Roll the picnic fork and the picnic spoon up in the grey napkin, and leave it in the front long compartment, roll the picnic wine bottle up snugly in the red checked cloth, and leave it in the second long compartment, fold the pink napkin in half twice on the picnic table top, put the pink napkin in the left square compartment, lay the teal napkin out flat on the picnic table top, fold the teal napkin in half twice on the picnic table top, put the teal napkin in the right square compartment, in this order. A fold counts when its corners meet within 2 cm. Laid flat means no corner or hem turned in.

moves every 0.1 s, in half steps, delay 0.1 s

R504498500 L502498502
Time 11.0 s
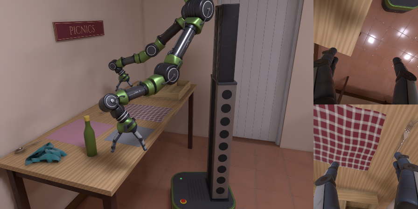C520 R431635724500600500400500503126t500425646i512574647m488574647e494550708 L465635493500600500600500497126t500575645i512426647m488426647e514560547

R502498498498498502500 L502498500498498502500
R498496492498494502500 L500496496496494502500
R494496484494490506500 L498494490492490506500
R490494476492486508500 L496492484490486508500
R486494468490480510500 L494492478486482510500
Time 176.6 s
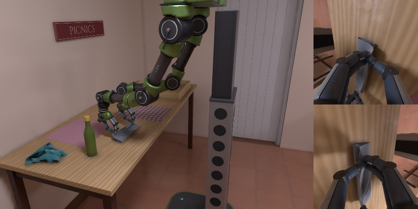C520 R452663635549586482580448470000t500495645i512504647m488504647e523591631 L429663594549585482420552530000t500507646i512497647m488497647e484587551

R484524506498500494500 L480526508498500494500
R486524504498500494500 L484526506498500494500
R490520502498502494500 L490522504
R492514502 L494516502498500496500
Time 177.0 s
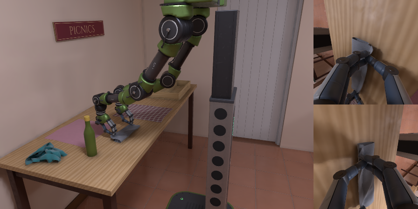C520 R449667636552583481578444471000t500495645i512504647m488504647e516588632 L425668595553583480423556529000t500507646i512497647m488497647e476581556

R496508500
R500502500500500500500
hold
hold
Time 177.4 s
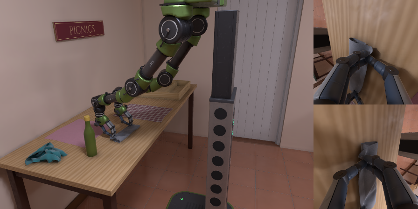C520 R448669636553582480577443471000t500495645i512504647m488504647e514586632 L424669595554582480423558529000t500507646i512497647m488497647e474578557

hold
hold
R504494498500500502500 L504492498502500502500
R506486498502500504500 L508482496502500506500
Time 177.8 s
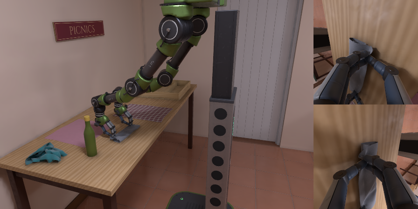C520 R448669636553582480577443471000t500495645i512504647m488504647e514587632 L424669595553582480423557529000t500507646i512497647m488497647e474579557

R510476496504500510500 L516470492504500510500
R514466496504500512500 L522458490506500514500
R518462494504500516500 L526452490506500516500
R520460494506500516500 L528450490506500516500
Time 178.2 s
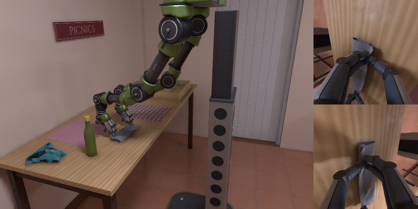C520 R449664636548586482580449470000t500495645i512504647m488504647e522591631 L427664594547586483419551531000t500507646i512497647m488497647e484587551

R520464494506500516500 L526454490506500516500
R520468494506500516500 L524458490506500516500
R518474494506500516500 L522464490506500516500
R518476494506500518500 L522468490506500516500
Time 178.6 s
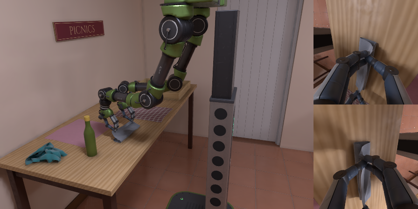C520 R452659635539591485585458468000t500495645i512504647m488504647e532595629 L430656593539591486415541532000t500507646i512497647m488497647e494593545

R518476494506500518500 L520470490506500518500
R520478494506500518500 L520472492506500518500
R520480492506500516500 L520474494506500518500
R520482492506500516500 L520476494506500518500
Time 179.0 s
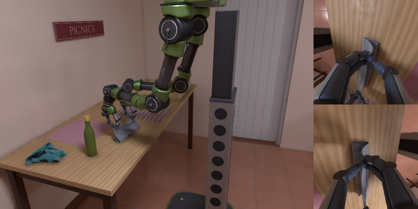C520 R455655634529595489589468467000t500495645i512504647m488504647e540598628 L433652592529595490411531534000t500507646i512497647m488496647e502597540

R518484494508500518500 L518478494506500518500
R516484494508500518500 L518480494506500516500
R516486492506500518500 L516484494506500516500
R514490492506500516500 L514486496506500516500
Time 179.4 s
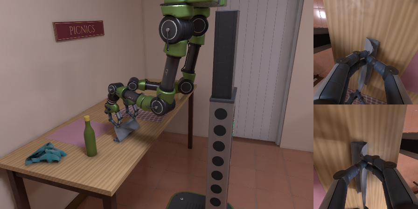C520 R457653633520598493591479465000t500495645i512505647m488504647e549600627 L436649591519598493408521535000t500507646i512497647m488496647e509599535

R512494494504500512500 L512490496504500514500
R508496496504500510500 L510494498504500510500
hold
hold
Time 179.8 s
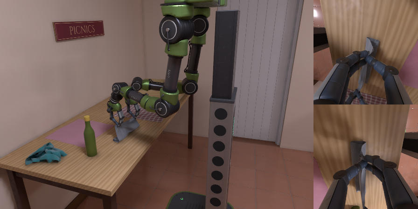C520 R458652632514599495593486465000t500495645i512505647m488504647e553600626 L437648590513599496407514535000t500507646i512497647m488496647e513599533

hold
hold
R502496500 L502496500
R502494500 L500494500
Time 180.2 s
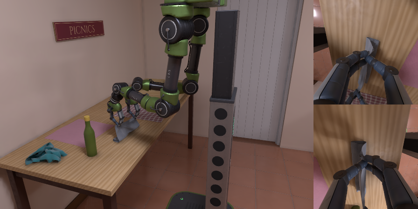C520 R458652632513599495593486465000t500495645i512505647m488504647e554600626 L437648591513599496407514535000t500507646i512497647m488496647e513600533

R500490500 L498490500
R500488500 L496490500
R498486500 L496490500
R498486500 L496490500
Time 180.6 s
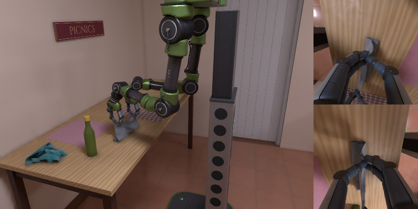C520 R458651632513599495593486465000t500495645i512505647m488504647e553600626 L436646591513599496407514535000t500507646i512497647m488496647e512599533

R498486500 L498488500
R498486500 L498488500
R498486502 L498490500500502500500
R496486502 L496490500
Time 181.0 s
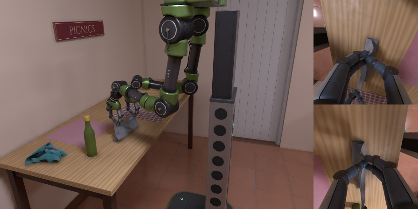C520 R457649632513599495593486465000t500495645i512505647m488504647e552600627 L436645591513599496407514535000t500507646i512497647m488496647e511599533

R498488502 L496492500
R498490500 L496492500
hold
R502496500
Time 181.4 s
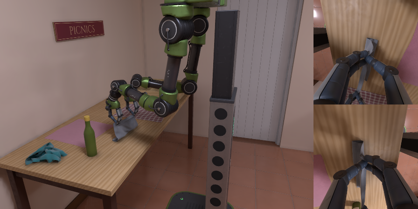C520 R457647633513599495593486465000t500495645i512505647m488504647e552600627 L435644591513599496408514536000t500507646i512497647m488496647e511599534

L502498500
R502498500
hold
hold
R498500500 L498500500498500500500
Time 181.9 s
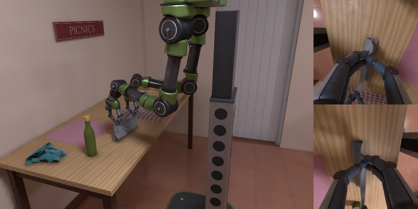C520 R457647633513599495593486465000t500495645i512505647m488504647e552600627 L435644591513599496408514536000t500507646i512497647m488496647e511599534

R494500502498500498500 L494500502498500498500
R490502504498500496500 L490502504498500496500
R486502506498500494500 L486506506498500494500
R480506508498498492500 L480510510496500492500
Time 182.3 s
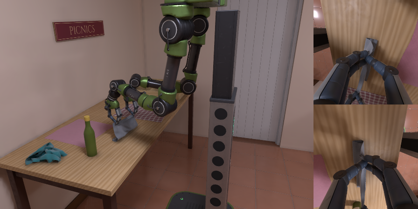C520 R455647633515599494592484465000t500495645i512505647m488504647e549600627 L433644592515599494408516536000t500507646i512497647m488496647e508598536

R476508508496498492500 L474512512496500490500
R474512508496500490500 L472514512496498490500
R474512508496500490500 L472514512496498490500
R476514508496500490500 L474516510496498490500
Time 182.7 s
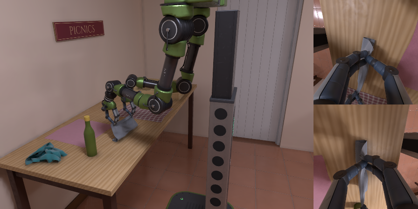C520 R451649635521598492591478466000t500495645i512505647m488504647e542598628 L429647594521597492409522534000t500507646i512497647m488496647e502596540

R476514508496500490500 L476516510496500490500
R478514508496500492500 L476518510496500492500
R478516508498500494500 L476520510498500494500
R480520506498500494500 L476524510498500494500
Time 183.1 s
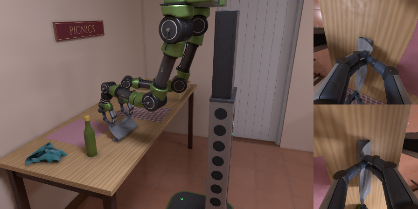C520 R447652636526596490590472467000t500495645i512505647m488504647e535596629 L424650596526596490410528534000t500507646i512497647m488496647e496594544

R480522506498500494500 L478526508
R480524504 L480526508498500496500
R482526504498500496500 L480528506498500496500
R484528504498500496500 L482528506498500496500
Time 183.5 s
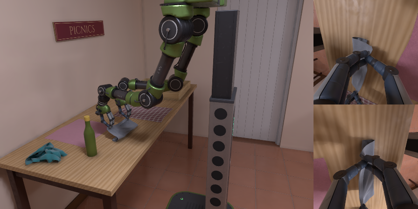C520 R443656637529595489589469467000t500495645i512505647m488504647e529594629 L421655597529595488411531533000t500507646i512497647m488496647e490591547

R486528504498500496500 L484530504498500496500
R490528502 L488530504
R494528502500500498500 L492532502500500498500
R496530502 L494532502
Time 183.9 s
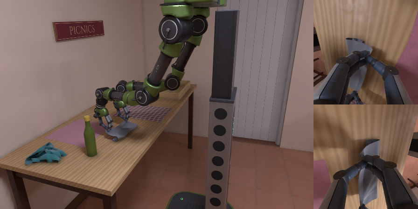C520 R441661638531594488588466467000t500495645i512505647m488504647e525592630 L418660598531594487412534533000t500507646i512497647m488496647e486588550

R496530502 L496532500
R496530500 L498532500
R498530500 L498534500
R500528500 L498532500
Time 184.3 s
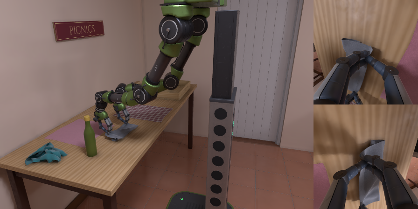C520 R440667638532594488588466467000t500495645i512505647m488504647e523591630 L417666598532594487412534533000t500507646i512497647m488496647e484587551

R500524500 L498528500
R500518500 L498522502
R502512500 L500516502
R502508500
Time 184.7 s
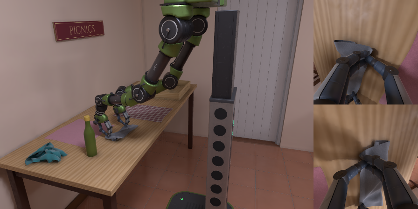C520 R440670638532594488588466467000t500495645i512505647m488504647e522591630 L417670599532594488412534533000t500507646i512497647m488496647e482586552

hold
hold
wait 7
Rt500514493 L502498498
R502498500500500502500t500508495i500493496m500494496 L502498498502500502500t500490494i500507496m500507496
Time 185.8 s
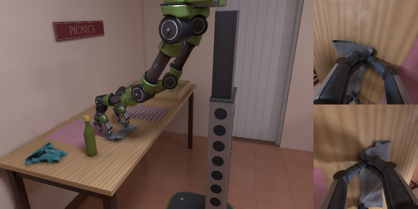C520 R440671638532594488588466467000t500495645i512505647m488504647e522591630 L417671599531594488412534533000t500507646i512497647m488496647e482586552

R502500500502500504500t500498499i500503499m500503499 L502500498502500504500t500500498i500496499m500497499
R500500500502502506500t500490500i500509500m500510500 L502500498504500506500t500508500i500489500m500490500
R500500500504502508500t500489501i500510500m500511500 L500500498504500508500t500509500i500488500m500489500
R498500500504500510500i500509501m500510501 L500498498504500510500t500509501i500489500m500490500
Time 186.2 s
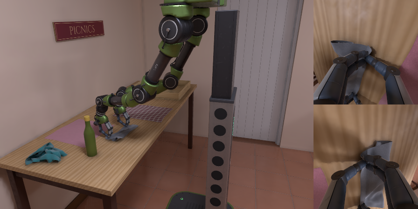C520 R440671639529595489589469466006t500488645i512511646m488510646e523592630 L416671599529595489411531534005t500512645i512490646m488490646e484587551

R496500502504500510500t500496501i500504501m500505501 L498500500504500510500t500504500i500495500m500495500
R494500504504500512500i500501500m500501500 L494500502504500512500i500499500
R490500504504500512500 L490502504504500512500
R488502506504500512500 L488502504504500512500
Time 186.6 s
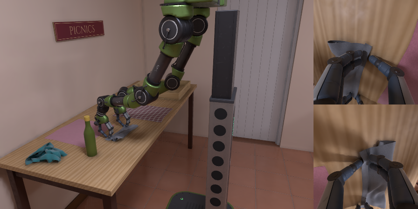C520 R439671639523597491591476466014t500484646i512515647m488515646e526593630 L415671599523597491409524534014t500516645i512485646m488485646e487589550

R486502504504500512500t500501500 L488502504504500512500m500501500
R486502504504500512500 L488500504506500512500
R484500504504500514500 L486498504506500512500
R484498504504500514500 L486498506504500514500
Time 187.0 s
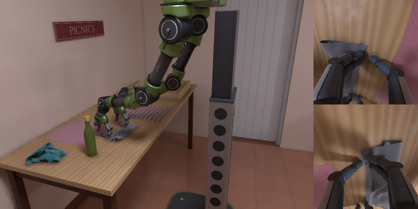C520 R436672640516598494592483465013t500484646i512514646m488515646e527593630 L413672600516599494408517535013t500516645i512485646m488486646e488590549

R484498506504500512500 L484496506504500514500
R484498506506500512500 L486498506504500514500
R486498506506500512500 L488498504504500512500
R490498504504500512500 L492498502504500512500
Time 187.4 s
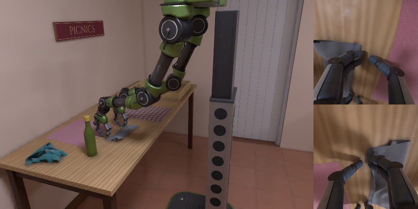C520 R432672641509600496593490465013t500485646i512514646m488515646e528594629 L410672601509600497407509535013t500516645i512485646m488486646e489590548

R496496502504500510500 L496496500504500510500
R500494500502500508500 L500494498
R502490498502500506500 L502490496502500506500
R502484496 L502484492
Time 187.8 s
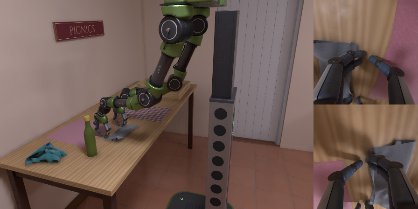C520 R432671642504600498593495465013t500485646i512514646m488514646e530594629 L409671601504600498407504535013t500516645i512485646m488486646e491591547

R502478494502500504500 L504478488502500504500
R504474494 L504472486
R504468492502500504500 L506468486502500504500
R506464492 L506466484
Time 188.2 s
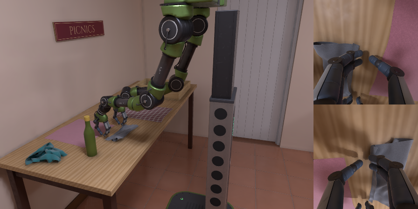C520 R432667641502600499594497465013t500485646i512514646m488514646e532595629 L409667599502600499407502536013t500516645i512485646m488486646e494593544

R508460490 L508462482
R512460490500500502500 L510460480500500502500
R512464492500500502500 L512464480500500502500
R512472492500500502500 L510470484
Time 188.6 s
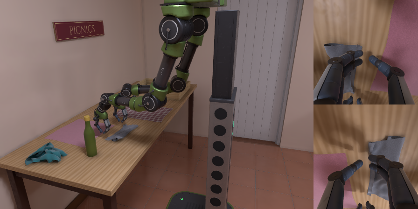C520 R433661639501600499594499465013t500485646i512514646m488514646e535596628 L410661596501600500407501536013t500516645i512485646m488486646e498595541

L508482488500500502500
R504490496 L504490494
hold
hold
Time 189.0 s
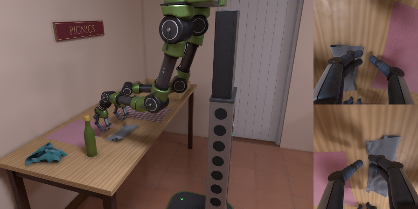C520 R434659639500600499594499465013t500485646i512514646m488514646e536597628 L411659595500600500407500536013t500516645i512485646m488486646e499596540

hold
R504498492t500491500i500509500m500508500 L504496496
R506498484502502502500t500483500i500517500m500517500 L508492492
R510500474t500476499i500524500m500524500 L510484484500498500500
R514500464502504500500t500482499 L514478478
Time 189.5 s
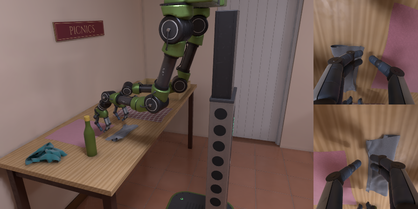C520 R434659637500600500593500464033t500474646i512524647m488524646e537597627 L411658594500600500407500536013t500516645i512485646m488486646e500596539

R516502458500504500500t500489500m500512500 L518474474502496500500
R517502452500504500500 L524472472
R519504452500504500500 L530472468500496500500
R519504452500506500500 L534472468500496500500
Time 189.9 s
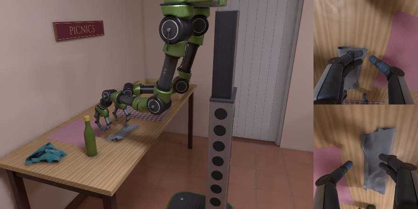C520 R436659630500600500593500462063t500459646i512539646m488539646e539598625 L414654590500600501406499534013t500516645i512485646m488486646e505598536

R519506456 L538474466500496498500
R520506458500504500500 L542476464500494498500
R520508458500504500500 L548476459500494500500
R519510456 L553476453498494500500
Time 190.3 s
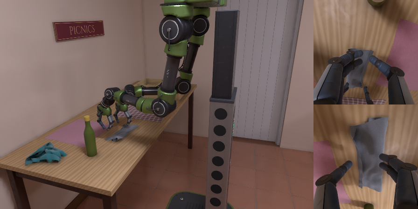C520 R439661623500600501592500460063t500459646i512539646m488540646e542598624 L420650584500600501405500531013t500516645i512485646m488486646e511599531

R522512458500504500500 L555476453500494500500
R522514460 L555478455500494500500
R518516470500504500500 L550480461500492500500
R514518478 L542484470
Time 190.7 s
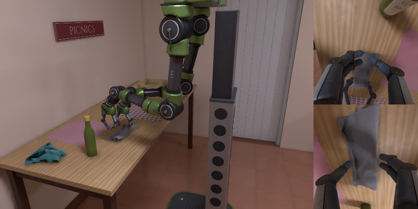C520 R442663616500600501591500458063t500459646i512539646m488540646e543598623 L429646576500600501404499528013t500516645i512485646m488486646e520601525

R508518488 L534488476
R506520492 L526492482498496498500
R504522496 L522494484
R504524496 L522496488
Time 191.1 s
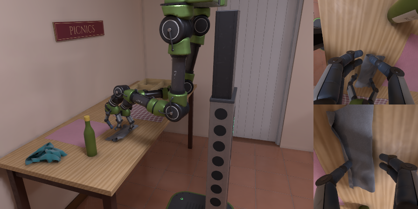C520 R444666614500600501590500457063t500459646i512539646m488540646e543598622 L434645572500600500403500525013t500516645i512485646m488486646e525601523

R504524498 L518496490500498500500
R504522498 L514496494
R504518498 L508496496
R502514500
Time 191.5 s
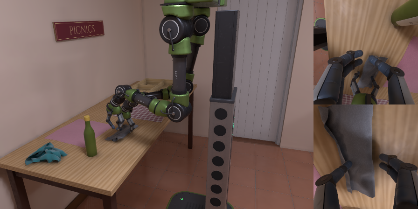C520 R444670613500600501590500457063t500459646i512539646m488540646e543598622 L437644571500600500403500524013t500516645i512485646m488486646e527601522

hold
hold
L504498500
hold
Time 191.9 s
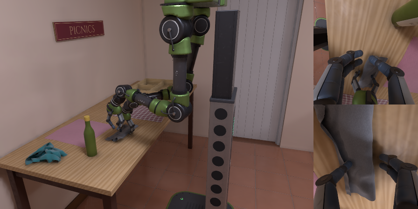C520 R444672613500600501590500457063t500459646i512539646m488540646e543598622 L437644570500600500403500524013t500516645i512485646m488486646e527601521

hold
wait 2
Rt500504500i500496500m500496500
R500500500t500505500i500495500m500495500
R500500502t500505500
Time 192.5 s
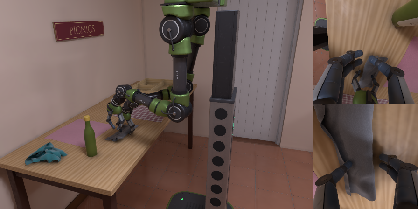C520 R444672613500600501590500457061t500461646i512538646m488538646e543598622 L437644570500600500403500524013t500516645i512485646m488486646e527601521

R498502502t500505500i500495500m500495500
Rt500505500i500495500m500495500
R500500500498502500500t500505500i500495500m500495500
Rt500505500i500495500m500495500
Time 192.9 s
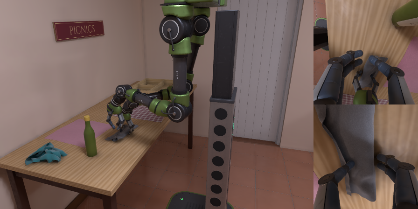C520 R443672614500600501590500457049t500466646i512532646m488533646e542598622 L437644570500600500403500524013t500516645i512485646m488486646e527601521

Rt500506500i500495500m500495500
Rt500506500i500495500m500495500
Rt500506500i500495500m500495500
R502500500t500506500i500495500m500495500
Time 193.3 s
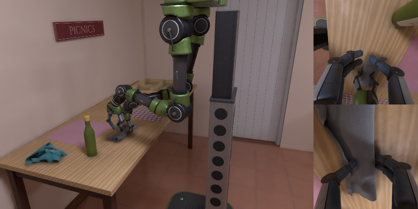C520 R443672613500600500590500456037t500473646i512527646m488527646e542598622 L437644570500600500403500524013t500516645i512485646m488486646e527601521

Rt500506500i500495500m500495500
Rt500506500i500495500m500495500
Rt500506500i500495500m500495500
Rt500506500i500495500m500495500
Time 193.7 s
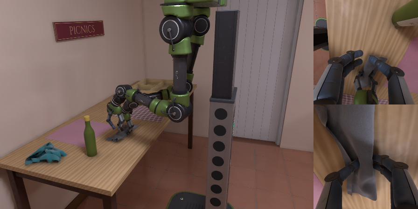C520 R443672613500600500590500456025t500480646i512522647m488522647e542598622 L437644570500600500403500524013t500516645i512485646m488486646e527601521

Rt500506499i500495500m500495500
Rt500506499i500495500m500495500
Rt500506500i500495500m500495500
Rt500505500i500495500m500495500
